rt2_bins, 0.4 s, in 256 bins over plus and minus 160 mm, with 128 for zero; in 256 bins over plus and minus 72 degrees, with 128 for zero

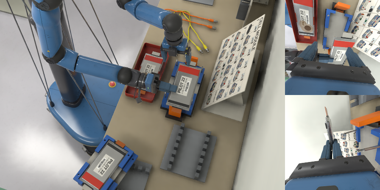R 547 -185 177, 100 -1 -1, -1 12 -99, 11. L 527 -79 245, 15 -5 -99, 99 -1 15, 94. Base. Camera 704 -1035 1677, -16 46 -87, 95 31 -2

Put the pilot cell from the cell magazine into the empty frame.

0 119 131 130 118 122 127 255 155 84 119 132 135 128 0 128 128 128
